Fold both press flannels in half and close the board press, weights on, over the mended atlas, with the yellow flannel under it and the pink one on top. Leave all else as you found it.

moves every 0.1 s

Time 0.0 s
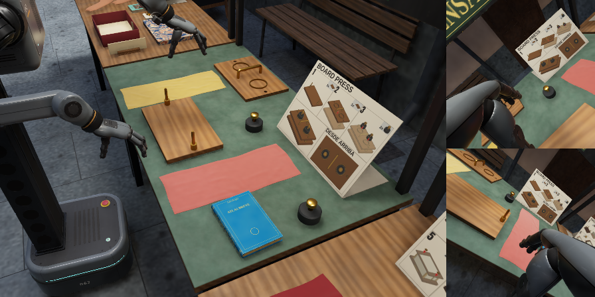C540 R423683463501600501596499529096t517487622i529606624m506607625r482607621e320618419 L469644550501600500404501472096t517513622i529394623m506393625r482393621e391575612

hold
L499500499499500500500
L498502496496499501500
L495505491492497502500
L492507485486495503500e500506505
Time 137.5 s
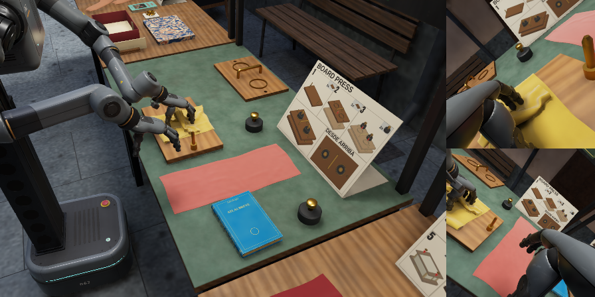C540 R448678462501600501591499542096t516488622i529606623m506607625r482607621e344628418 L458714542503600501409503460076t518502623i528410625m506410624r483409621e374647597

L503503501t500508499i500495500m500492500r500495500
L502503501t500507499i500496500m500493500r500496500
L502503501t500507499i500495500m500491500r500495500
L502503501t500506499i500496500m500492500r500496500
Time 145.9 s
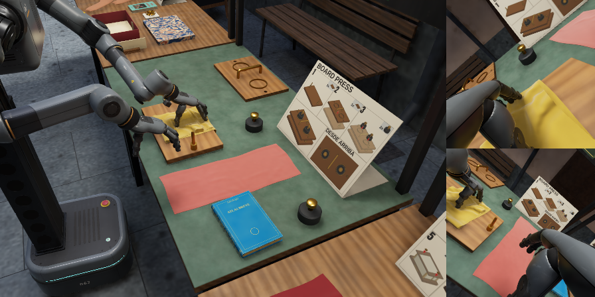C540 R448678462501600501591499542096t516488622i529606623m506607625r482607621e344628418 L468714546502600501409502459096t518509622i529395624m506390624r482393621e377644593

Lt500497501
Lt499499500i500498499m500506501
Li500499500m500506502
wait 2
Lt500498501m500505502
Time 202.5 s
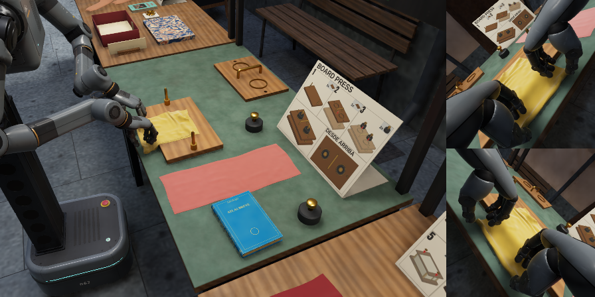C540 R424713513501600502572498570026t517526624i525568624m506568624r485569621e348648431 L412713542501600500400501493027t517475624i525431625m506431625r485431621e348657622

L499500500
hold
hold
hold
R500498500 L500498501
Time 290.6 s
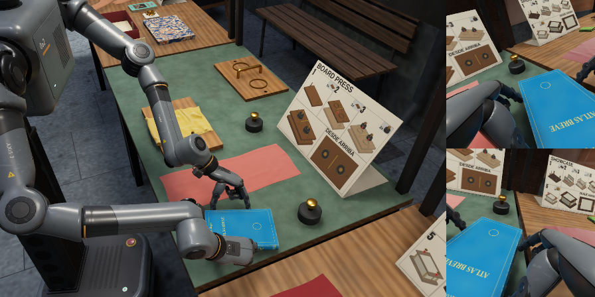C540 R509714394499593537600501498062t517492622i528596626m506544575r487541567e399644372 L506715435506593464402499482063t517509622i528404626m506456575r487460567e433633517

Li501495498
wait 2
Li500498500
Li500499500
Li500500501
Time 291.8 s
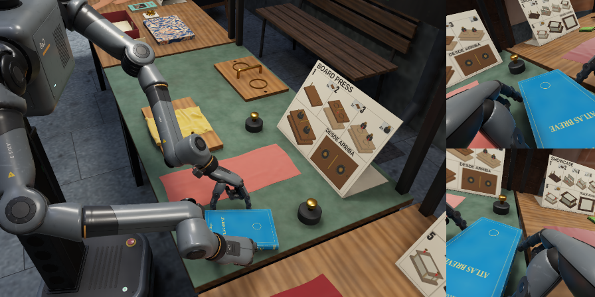C540 R509714394499593537600501498062t517492622i528596626m506544575r487541567e399644372 L506715435506593464402499482064t517510622i528402625m506456575r487460567e433634517

Li500502501
Ri500498500
Ri500499500
Li500501500
Ri500499500 Li500500499
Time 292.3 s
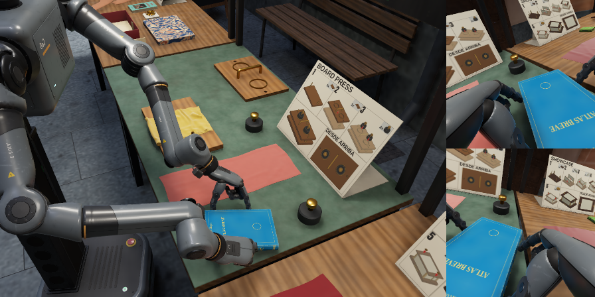C540 R509714394499593537600502498062t517492622i528596626m506544575r487541567e399644372 L506715435506593464402499482064t517510621i528403626m506456575r487460567e433634517

Ri500499500
Ri500499500
Ri500499500
Li500501501
Rt506500500 Li500502501
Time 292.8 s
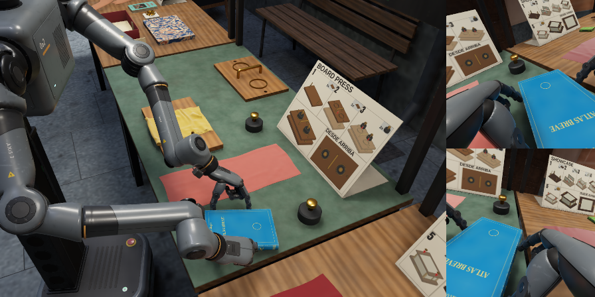C540 R509714394499593537600502498062t517492622i528596626m506544575r487541567e399644372 L506715435506593464402499482064t517510622i528402625m506456575r487460567e433634517

Li500503501
Li500503501
hold
Li500503501
Ri500498501
Li500502500
R498499507 L497498494
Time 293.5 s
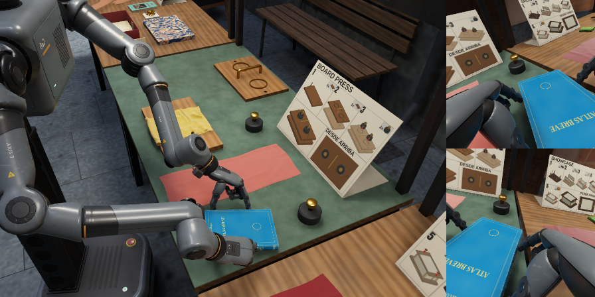C540 R509714394499593537600502498062t518492622i528596626m506544575r487541567e399644372 L506715435506593464402499482064t517510621i528403626m506456575r487460567e433634517

L495498495i500501500
R496499507i500499500 L493497495
R494499508 L492497496i500501500
R492499509i500500499 L490497497499500500500
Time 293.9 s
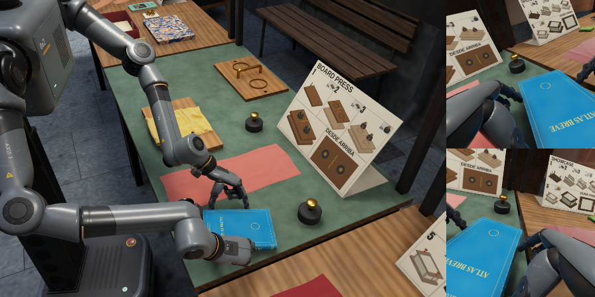C540 R507715395499593537600502499062t518492622i528596626m506544575r487541567e398644371 L505715435506593464402499482064t517510621i528403626m506456575r487460567e433634519

R491499509501499499500t505500501i500501500 L488498497
R489499509i500501500 L486498497499499500500
R489499509501499500500 L485498497
R488499509502499500500 L485497497
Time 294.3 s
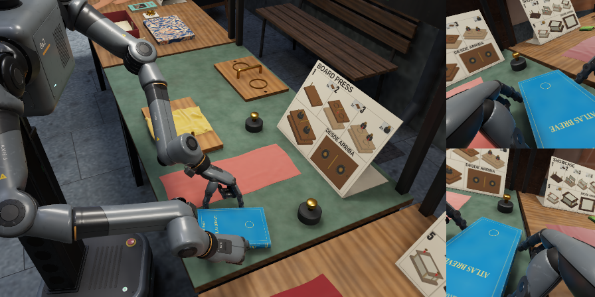C540 R503715396499593537600501500061t517492622i528596626m506544575r487541567e394644370 L500715437506593464402499481064t517510622i528403625m506456575r487460567e433635523

R488499509 L485498497i500502501
R488500508501499500500i500501500 L485499496498499500500
R489501508501498500500i500502499 L485500496i500503501
R489503508 L486501496
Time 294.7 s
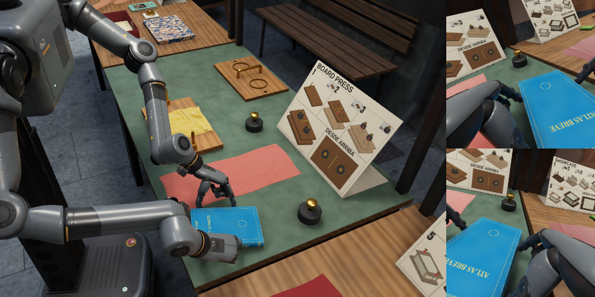C540 R499715397498593537600502501061t517493623i528596626m506544575r487541567e390643369 L496715437507593464402499479064t517509622i528403626m506456575r487460567e433636527

R489504508501499499500i500503499 L487503496499500500500i500502500
R492506507501499499500 L489505495i500501500
R495508507i500502500 L493506495499500500500
R497508506i500501500 L495506495i500501500
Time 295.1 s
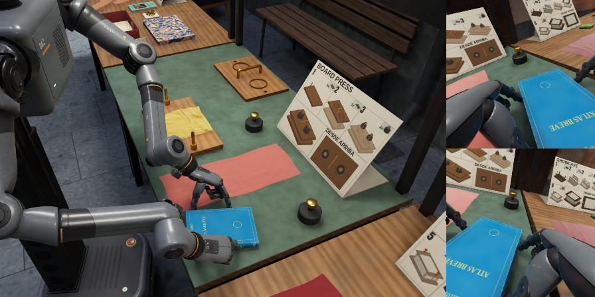C540 R495717397499593537600501502062t517493623i528598625m506544575r487541567e388644369 L492717438507593464402500479063t518509622i528402626m506456575r487460567e431638527

R498508507t506498499i500499500 L497506495
R499506506 L497503494
Rt507499500 L497501494
R499502506i500498501 Li500502500
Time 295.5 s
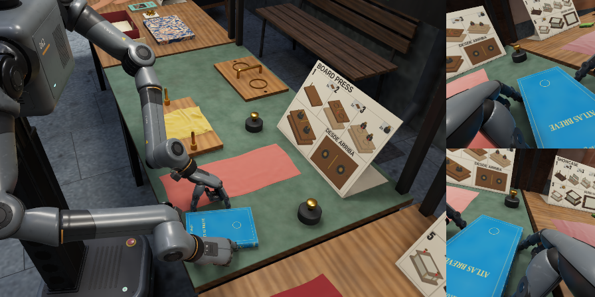C540 R495719397499593538600500502063t517492622i528599625m506544575r487541567e388645369 L491720438508593464402500479063t518508622i528402625m506456575r487460567e431639527

Ri500497501
Ri500496501 L498500494i500503501
Li500504501
hold
Li500504501
L497500495i500504501
R498502505 L497499496500500501500i500505501
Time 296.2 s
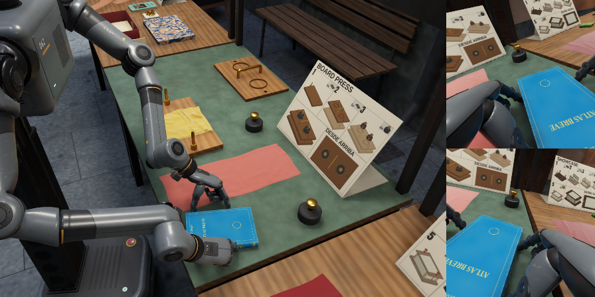C540 R495719397499593538600500502063t517492622i528599625m506544575r487541567e388645369 L491720438507593464402500479062t518508622i528403626m506456575r487460567e431639527

R498502504500500501500i499496501 L497499497
R499501502499500501500 L498499498500500500500
R499501501499500500500t507499500 L498498500501500500500
R500500500499500500500t506499500 L498498500t505501500i500501500
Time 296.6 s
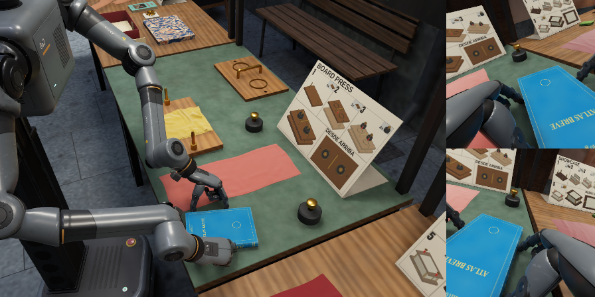C540 R495720397498593536600501503061t520492622i528595626m506544575r487541567e388645369 L491720439507594466402500479060t520508622i528407626m506456575r487460567e431639527

R500500499 L498498501501500501500i501495499
R500500499499501500500i501507499 Lt503501500i501489498
Rt502500500i501510498 L499499500t501501500i501489498
Rt501500500 L500499500500499500500i501493498
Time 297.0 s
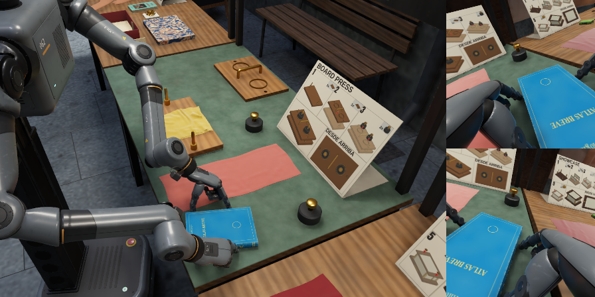C540 R495720397498594535600501503065t522492622i529603625m506544575r487541567e388644369 L490720439506594466402499479066t521508622i529396624m506456575r487460567e431639527

Rt499500500 Lt499500500
Ri500502499
Rt498500500 Lt499500500
Lt499500500
Rt498500500 Lt499500500
Rt498497500 Lt498503500
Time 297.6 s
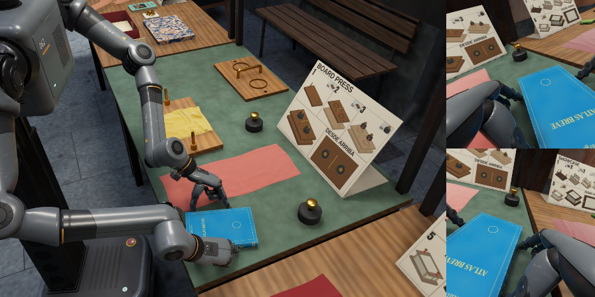C540 R495720397498594535600501502064t519492622i529601625m506544575r487541567e388645369 L490719439506594466402499479065t519508622i529398625m506456575r487460567e431639527

Rt498496500 Lt498504500
hold
Rt499498500 Lt499502500
hold
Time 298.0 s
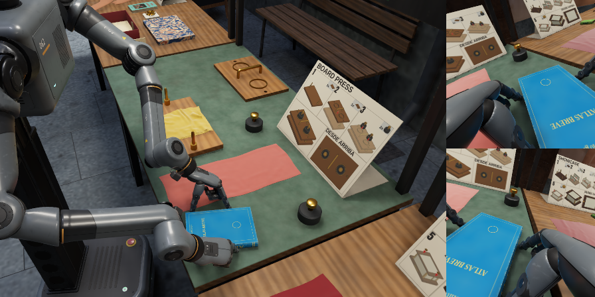C540 R495720397498594535600501502068t517488622i529601625m506544575r487541567e388645369 L490719439506594466402499479069t517513622i529398625m506456575r487460567e431639527

hold
hold
R501499499 L500500501
L501500502501500500500
R502499500499500499500i500503499 L502500502i500497499
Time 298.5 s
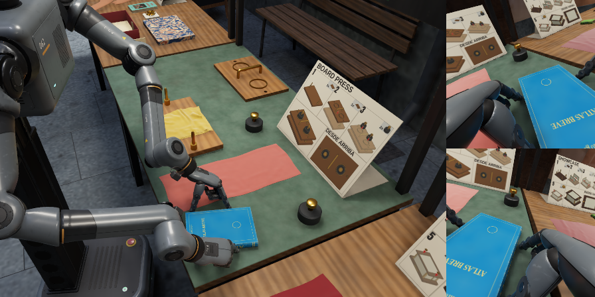C540 R495719397498594535600501502069t517487622i529601625m506544575r487541567e388645369 L491719439506594467402499479069t517513622i529398625m506456575r487460567e431639527

R503500500498500499500 L503500502501500500500
R503500501498500500500t500502501i500502499 L503500502502500500500t500498501i500498500
R504499501497500500500 L504500502503500500500
R504499502497500500500t500506502i500499500 L504500501503500501500t500495502i500504501
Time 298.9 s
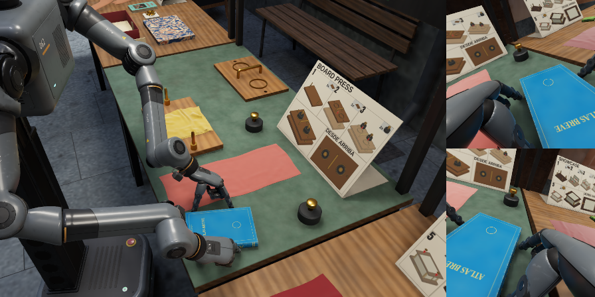C540 R497719397499595532600500502067t517488622i528600625m506544575r487541567e389645370 L492720440506595470402500479068t517511622i529397624m506456575r487460567e431638526

R504500502496500499500t500509503i500499501m500500499r500500499 L504500501503499501500t500493502i500507502r500500499
R503500502496501499500t500505501i500501499 L504499500504499501500t500501500i500503501r500500499
R503499502496501500500t500505500i500499499 L504499499505499501500t500497500i500504500r500501500
R503499502495501500500t500508499i500494499 L504499499505499500500t499493500i499507499r500500501
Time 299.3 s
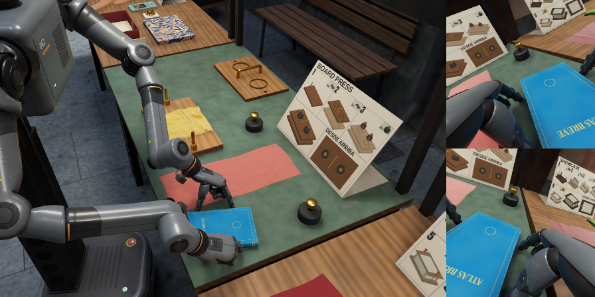C540 R498719397500596528600500501060t517494624i528598625m506544575r487541566e389647372 L494720440505596474403499478063t517508623i528402626m506456575r487460566e431637523

R503500502496501500500t500508500i499491500r500500501 L503500499504499500500t500489500i499509499
R503500502497501500500 L503500499503499501500i499509500
R502500501497501500500t499504499i499495500 L503499500503499501500t500493499i500504500
R501500501t500502500i500496500 L501499499t500497500i500506500r500500499
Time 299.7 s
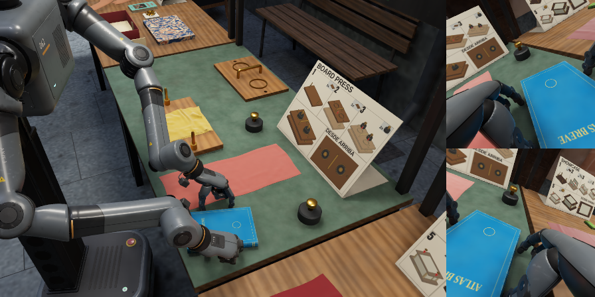C540 R500719397500598521600500500047t517503624i527589625m506544574r487541567e390648373 L495719440504598480403500476046t517497623i527413625m506456575r487460567e431636519

R501500501499501500500t500503500i500496500 L501500499501499500500t500486501i499516499m500500498r500500497
R501500501499500500500t500500499i500498500 Lt500499500i500501500m500500501r500500499
R500500500499500500500t500510500i499490500m500500499r500500498 Lt500500499m500500501
R499500500t500499500i500499500m500500501r500499500 Lt500504499m500500501
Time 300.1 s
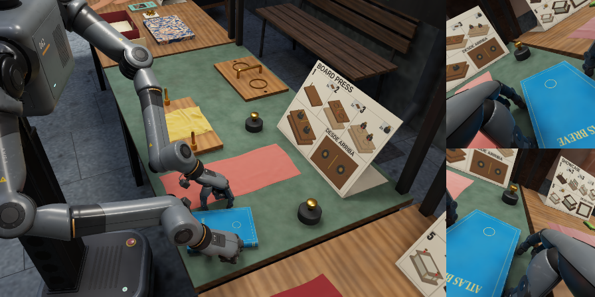C540 R500719398500598520600500499041t517507624i527584625m506544574r487541567e390649374 L495719440505598481403500475038t517491624i527418625m506456575r487460566e431636518

Rt500503500i500497500 Lr500500501
Rt500497500i501504500m500500501r500500501
R500500501t500499500 L500500499
R500500504 L500500497
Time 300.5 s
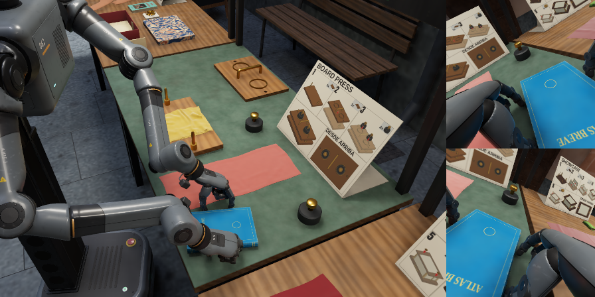C540 R500719398500598520600500499040t517507624i527584625m506544575r487540567e390649374 L495720440505598481403500475041t517493623i527415625m506456575r487460567e431636517

R499500507 L500500494
R499500507 L501499493
R499500508t501499500 L501499493
R499500509t502503500i500496500m500500499r500500499 L500499493
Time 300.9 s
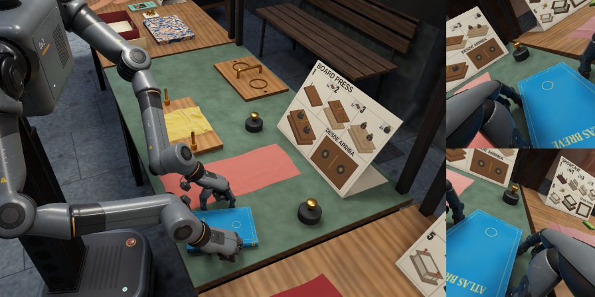C540 R499719399500598519600500498040t515508624i527585625m506544575r487540567e390650375 L496720438505598482403500474042t515494623i527416625m506456575r487460567e430636515

Rt502507500i499491500m500500497r500500497 L499499493t503499501
Rt502509500i499489499
Rm500500497r500500497 L499499493t504498501
Rt502504500i499492500m500500497r500500497 Li500498500
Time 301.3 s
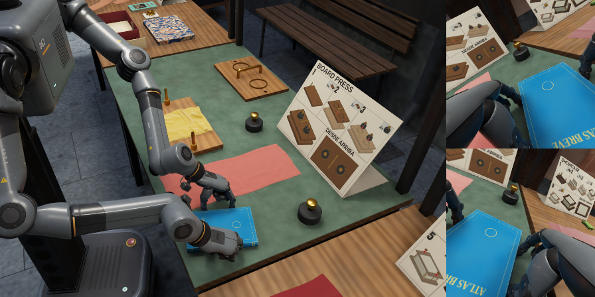C540 R500719399501598519600500497032t515515624i527583625m506544572r487540564e390650375 L496720438505598482403500474042t514494624i527416625m506456575r487460567e429636514

Rt502500500i500495500m500500497r500500497 Li500501500
Rt502497500i500497500m500500497r500500497 Lt503494500i500505499m500500498r500500498
R499500509t502496500i500498500m500500497r500501498 Lt503490500i499510499m500500497r500500497
Rt502496500i500499500m500500499r500501500 Lm500500497
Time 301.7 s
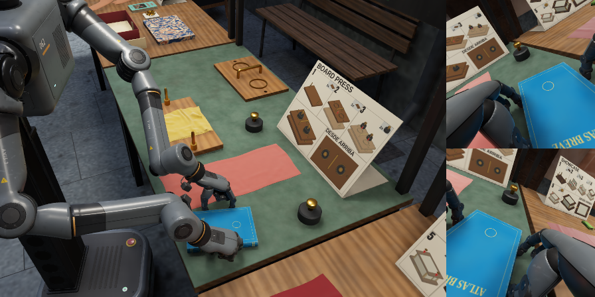C540 R500719399501598519600500497033t515514624i527583625m506544568r487541560e390650375 L497720438505598483404500474036t514489624i527419625m506456573r487460564e429636514

Rt502496500m500500501r500500501 Lt503494500i500505500m500500497r500500497
R498500509t502496500m500500503r500500502 L497499492t502498500i500501500m500500497r500500497
Ri500501500m500500503r500499502 Lt502500500i500499500m500500497
Rt502496500m500500503r500500502 Lt502501500m500500497r500499498
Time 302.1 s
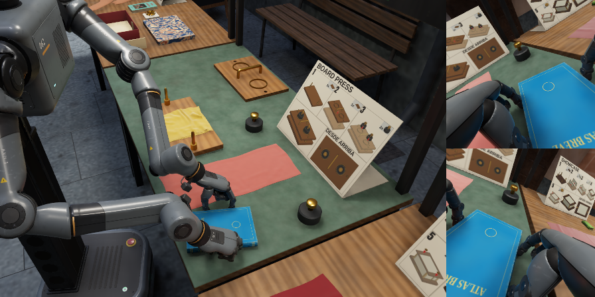C540 R499719399501598519600500497035t515512623i527584625m506544571r487541563e390650375 L497720438505598483404500473034t515488623i527420625m506456569r487459561e429636513

Rr500500502 Lt502502500i500498500m500500499
Rr500500502 Lt502503500m500500501r500500501
Rm500500501 Li500497500m500500502r500500502
Lm500500503r500501503
Rm500500501r500500501 Lt502503500
Lm500500502r500500502
Lm500500502
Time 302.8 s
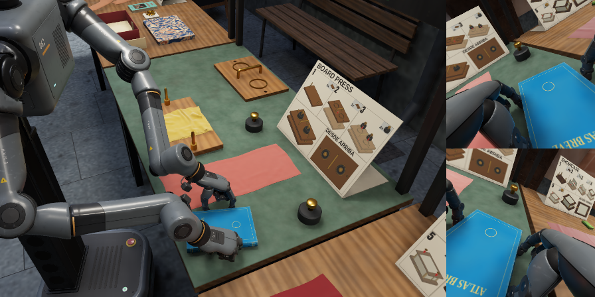C540 R499719399501598519600500497036t515512623i527584625m506544573r487541565e390650375 L497720438505598483404500473034t514488623i527419624m506456572r487459564e429636513

L497498492i500496501
R500499509i500501500 Lr500500501
R500498509 L498496492
R499496509 L498495492
R499494509 L498493492
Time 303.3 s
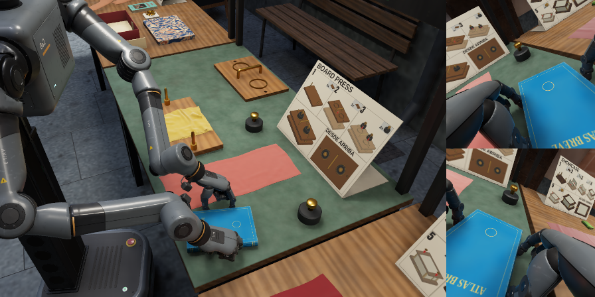C540 R499719399500598519600500497037t515511623i527585625m506544573r487541565e389650375 L497719438505598483404500473035t514489623i527418625m506456573r487459565e429636514

R499492509 L497491492
R500491509 L497489492m500500501
R500490509 L497488492
R500489509 L497488493
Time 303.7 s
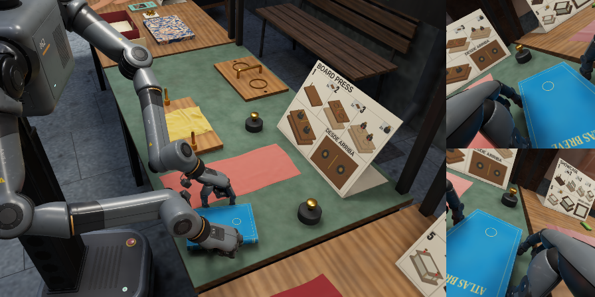C540 R499716400500598519600500497037t515511623i527585625m506544573r487541565e389649374 L496716438505598483404500473036t514489623i527417625m506456574r487459565e431635516

R499490508 L497489492
R499491508 L498490492
R499492508 L498491492
R499494509 L497492492
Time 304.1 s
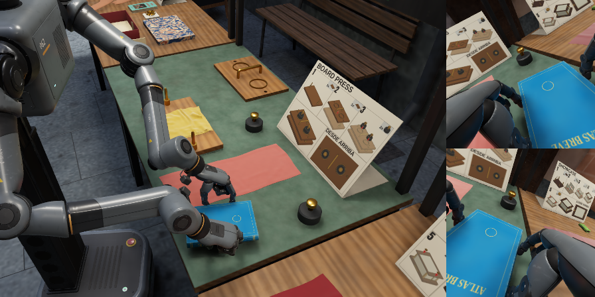C540 R499712400500598518600500497038t515510623i527585625m506544573r487541565e389648373 L496713438505598483404500473036t514489623i527417625m506456574r487459565e432634517

L497494492
R500498508
R500498508
hold
hold
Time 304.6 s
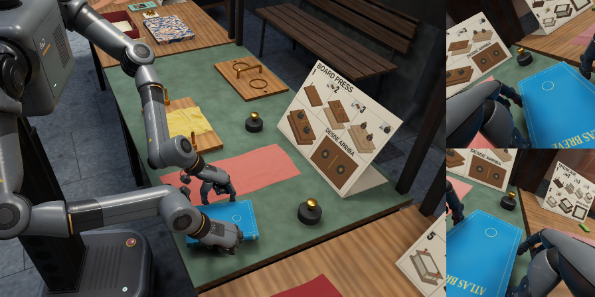C540 R500712400500598519600500497038t515510623i527585625m506544573r487541565e389648373 L496713438505598483404500473036t514489623i527417625m506456574r487459565e432634517

R499498509 L497496493
R499496509 L497494493
R499494509502499500500 L498492493
R499491509 L498489493498501500500
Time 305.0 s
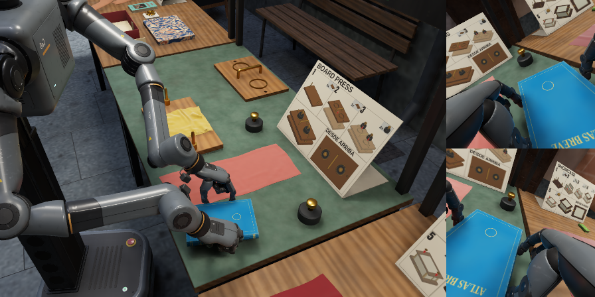C540 R499711400500598519600500497038t515510623i527585625m506544573r487541565e389648373 L496712439505598483404500473036t514489623i527416625m506456574r487459565e433634518

R499487510 L497485494498500500500
R500483511502499499500 L497482496
R500480513 L497478498498500499500
R499477515503499500500 L497475500
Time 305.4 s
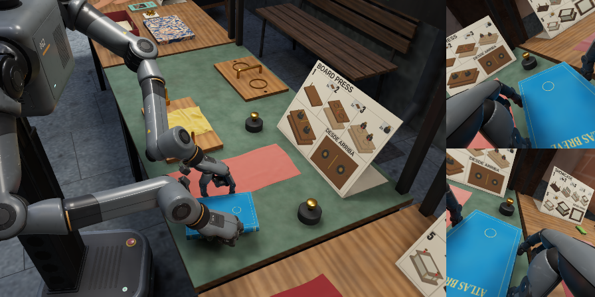C540 R500705401501598519600500496038t514510623i527585625m506544573r487541565e388647372 L496705440506598482404500471036t513489623i527416625m506456574r487459565e434632522

R499475519 L496474504498500500500
R499476524502497500500 L495475509498499500500
R499478527501496500500 L494477515498499500500
R498481529501496500500 L493480519498499500500
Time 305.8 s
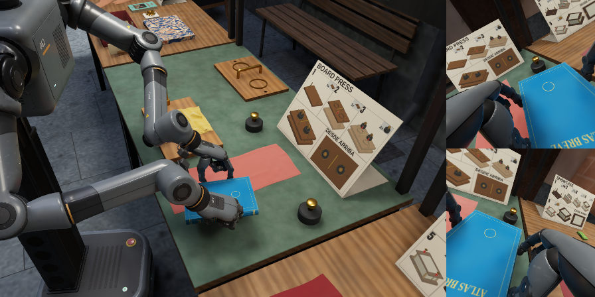C540 R499695409500598520600500498038t513510623i527585625m506544573r487541565e389646371 L494695447506598481405500468036t513489623i527416625m506456574r487459565e437630531

R498483531502496500500 L493483522499499500500
R498485531502496500500 L492485524499499500500
R497488530501497500500 L492486525499499500500
R497489530501497500500 L492488526499498500500
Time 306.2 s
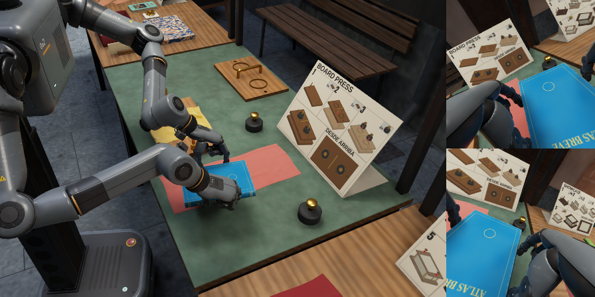C540 R498690420499598521600501502038t513509623i527584625m506544573r487541565e392647372 L492690459507598481406500465037t514489623i527416625m506456574r487459565e436630544

R497489530501497499500 L492490527499498500500
R496491530501497499500 L491491529500498500500
R496492529500497500500 L490492530500498500500
R496493528500497500500t502498500m500500502r500500501 L491494530500497500500t502503500m500500501r500500502
